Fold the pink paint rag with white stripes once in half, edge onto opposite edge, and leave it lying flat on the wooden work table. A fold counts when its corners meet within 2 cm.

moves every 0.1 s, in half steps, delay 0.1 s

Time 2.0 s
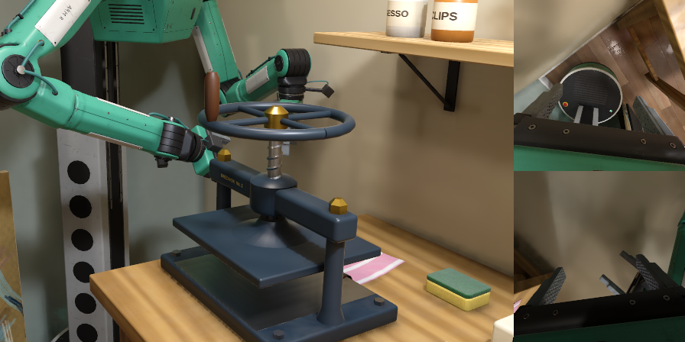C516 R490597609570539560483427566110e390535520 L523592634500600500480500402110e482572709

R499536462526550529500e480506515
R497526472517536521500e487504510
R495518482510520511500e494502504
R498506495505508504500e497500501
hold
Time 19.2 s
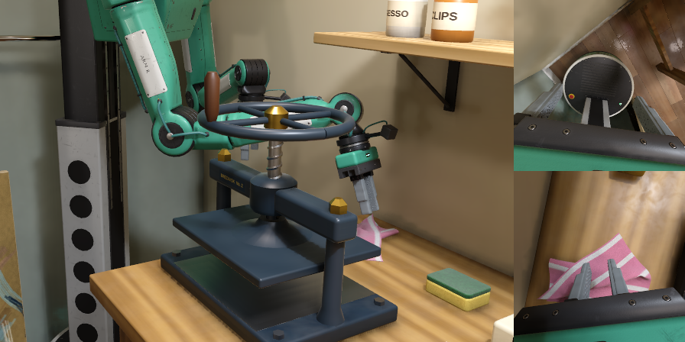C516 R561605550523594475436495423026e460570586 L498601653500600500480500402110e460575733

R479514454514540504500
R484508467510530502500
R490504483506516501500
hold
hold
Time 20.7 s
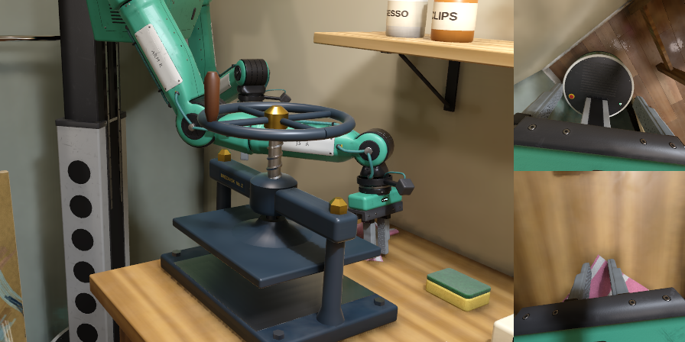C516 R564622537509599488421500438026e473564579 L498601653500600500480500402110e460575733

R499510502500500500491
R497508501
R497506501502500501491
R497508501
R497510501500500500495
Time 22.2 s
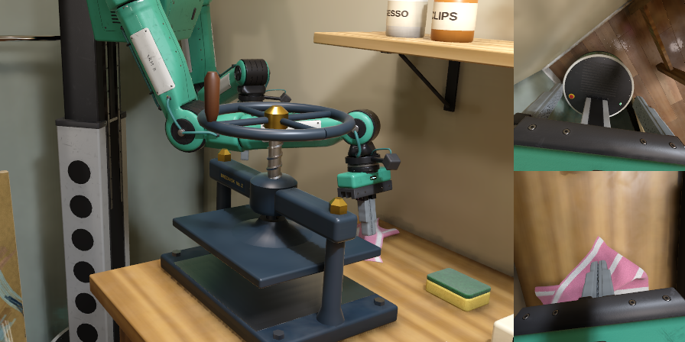C516 R559611543513598482421500439001e467568584 L498601653500600500480500402110e460575733

R418474518483504490500e406534524
R419488519481504489500
R430506519479502488500
R444516517483502490500
R468514512489502495500
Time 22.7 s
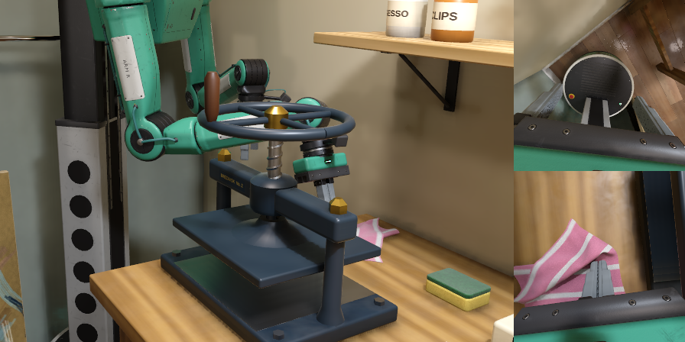C516 R539608548522591465419497441001e439576593 L498601653500600500480500402110e460575733

hold
R499500502
hold
hold
hold
R496498500
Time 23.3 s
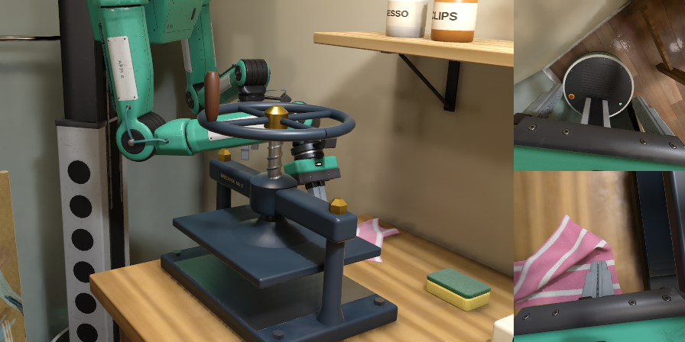C516 R537609549522590463419496442001e437577594 L498601653500600500480500402110e460575733

hold
hold
hold
R521500492503500499525
R543502482
R565502472504498500500
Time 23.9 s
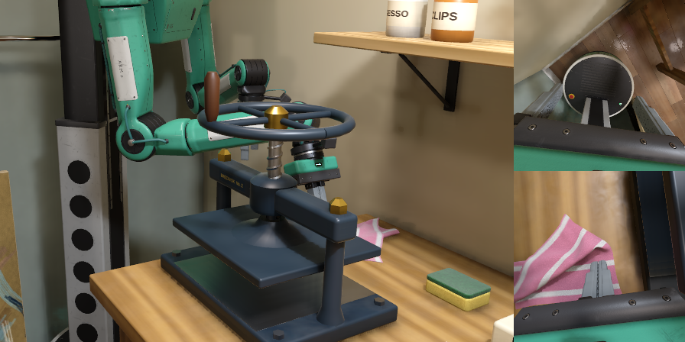C516 R539609548523590464419497441001e438576593 L498601653500600500480500402110e460575733

R576504468506498501500
R581502466508498501500
R576506468506498501500
R557518475504498500500
R535534485
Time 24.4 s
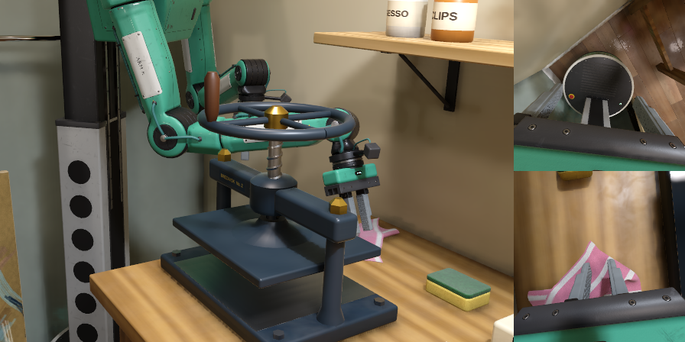C516 R560611539522593469420499440025e461570585 L498601653500600500480500402110e460575733

R516540494503500499500
R503538497
R499532497
R498526499
R499518502
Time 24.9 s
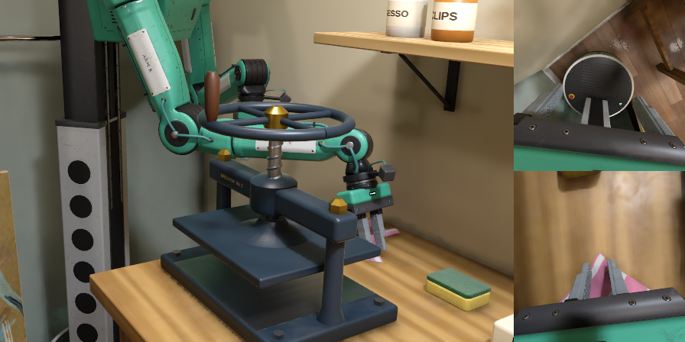C516 R563621537522593471420500440025e463569583 L498601653500600500480500402110e460575733

R499512502
R497510503
hold
hold
R497508501502500501490
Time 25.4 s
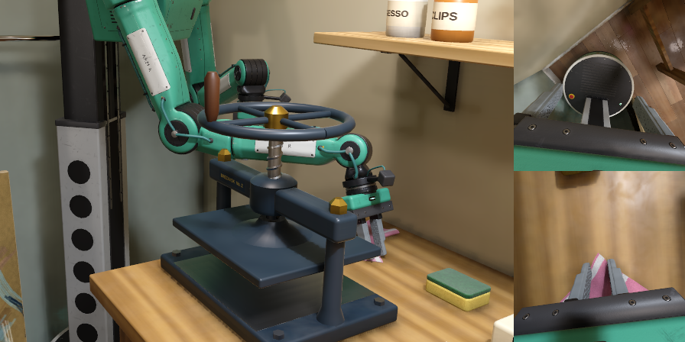C516 R564622537522593470420500440026e463569583 L498601653500600500480500402110e460575733

R497508501502500501490
R497508503500500500490
R497508503500500500492
hold
R497506501502500501495
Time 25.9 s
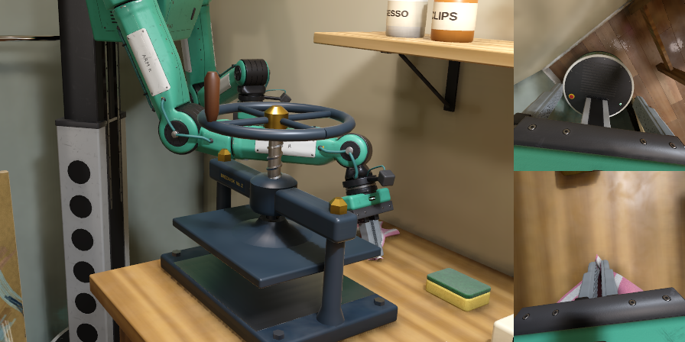C516 R564622537522593470420500440007e463569583 L498601653500600500480500402110e460575733

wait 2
R497504501
R497498503
R495478511500500500500
R490456522498500499500
R477442527496500498500
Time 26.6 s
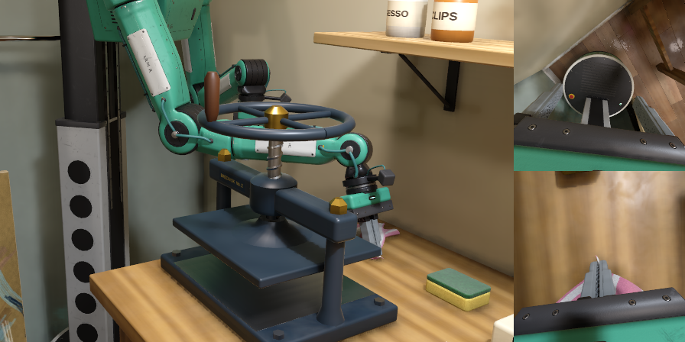C516 R563620538522593470420500440002e462570585 L499601653500600500480500402110e460575733

R464442526495502498500
R446446522495502498500
R431456522495502498500
R422474522493502497500e424520519
R422490522488502497500
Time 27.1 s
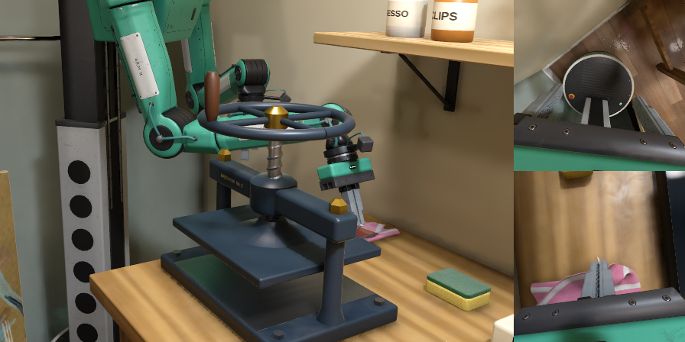C516 R553607544524591466419499441002e452574590 L498601653500600500480500402110e460575733

R432508520488502497500
R448516519491502496500
R471512511
hold
hold
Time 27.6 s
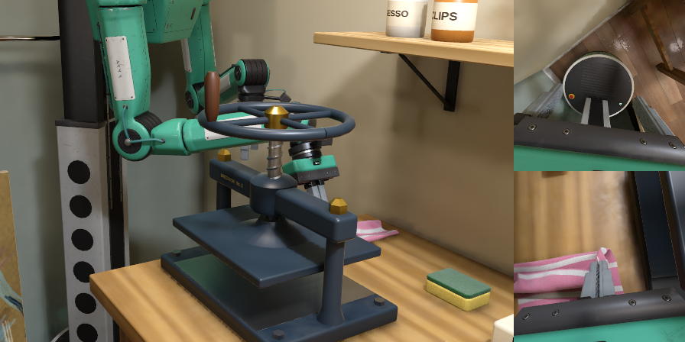C516 R538608549527587459419497442002e434577595 L498601653500600500480500402110e460575733

hold
hold
R497498501498500499500
R492504503493502497500
R483514510485502494500
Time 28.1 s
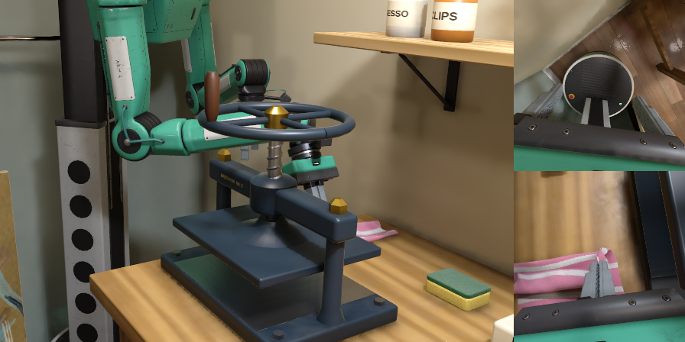C516 R538609549526587459419497442002e434577595 L498601653500600500480500402110e460575733

R474522515481502489500
R472524518481502489500
R476524520484502491500
R480528520487500494500
R484524517491500496510
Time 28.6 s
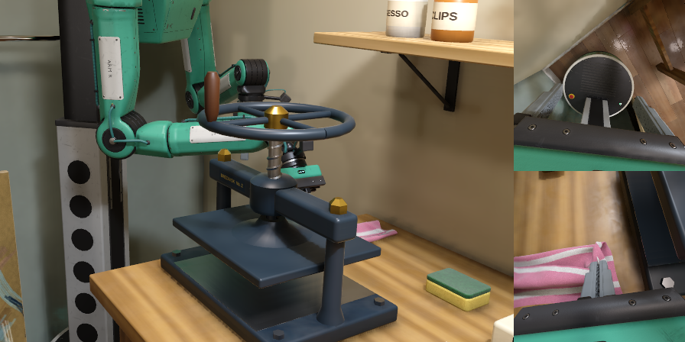C516 R532614553532578446417495444002e424577600 L498601653500600500480500402110e460575733

R489514510
R492502508498500499514
R493496506
R495480511504500502500
R498456514513500506500
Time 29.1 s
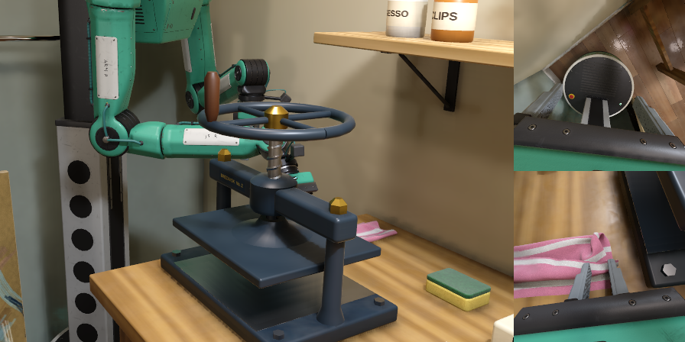C516 R530618556533575443417494444026e420577602 L498601653500600500480500402110e460575733

R518448513523500512540
R551462507535500520540e604500487
R578480506544500524540e641490477
R591490503548500526540
R583490504542500523523
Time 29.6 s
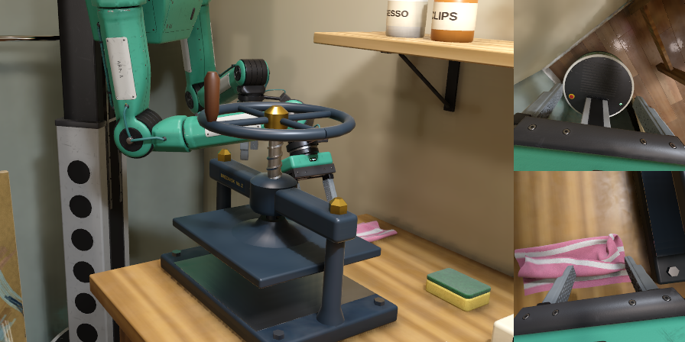C516 R539609558522590463418497444086e438576601 L498601653500600500480500402110e460575733

R564490504533500519500
R540490504521498512500
R516494503511500505500
hold
hold
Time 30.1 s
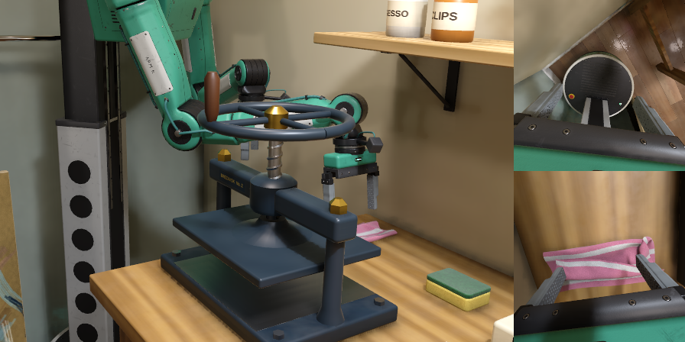C516 R554607559508599488418500443109e463569596 L498601653500600500480500402110e460575733

hold
R492506492497500497460
R483516484495502496460
R472526479495502498460
R468532479496500498460
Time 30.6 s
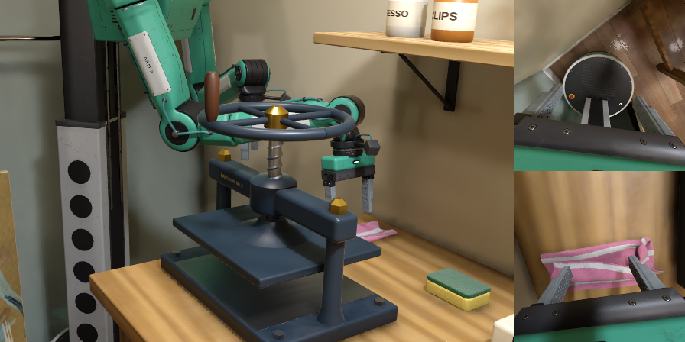C516 R552609557510599486417500444078e461570596 L498601653500600500480500402110e460575733

R472538483500500500460
R479540488500500500475
R489536495
R494530499
R497518503
